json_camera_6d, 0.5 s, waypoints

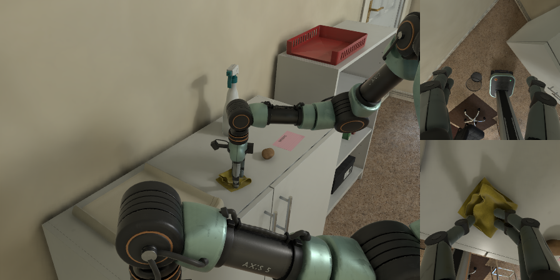R 87 115 1260, 2 80 60, 14 -60 79, 32, tips 0 -35 145, 12 14 146, -12 14 146. L -62 290 545, 1 85 52, -10 -52 85, 126, tips 0 75 145, 12 -74 147, -12 -74 147. Camera 778, 0 -85 -52
{"right": {"position": [0.087, 0.115, 1.260], "rotation": [-0.990, -0.070, 0.123, 0.140, -0.597, 0.790], "gripper": 0.032, "thumb": [0.000, -0.035, 0.145], "index": [0.012, 0.014, 0.146], "middle": [-0.012, 0.014, 0.146]}, "left": {"position": [-0.062, 0.290, 0.545], "rotation": [-0.995, 0.057, -0.081, -0.099, -0.518, 0.850], "gripper": 0.126, "thumb": [0.000, 0.075, 0.145], "index": [0.012, -0.074, 0.147], "middle": [-0.012, -0.074, 0.147]}}

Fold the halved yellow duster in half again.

{"right": {"position": [0.086, 0.094, 1.245], "rotation": [-0.994, -0.051, 0.098, 0.109, -0.601, 0.792], "gripper": 0.036, "thumb": [0.000, -0.039, 0.145], "index": [0.012, 0.014, 0.146], "middle": [-0.012, 0.014, 0.146]}, "left": {"position": [-0.063, 0.290, 0.545], "rotation": [-0.995, 0.056, -0.082, -0.099, -0.518, 0.850], "gripper": 0.126, "thumb": [0.000, 0.075, 0.145], "index": [0.012, -0.074, 0.147], "middle": [-0.012, -0.074, 0.147]}}
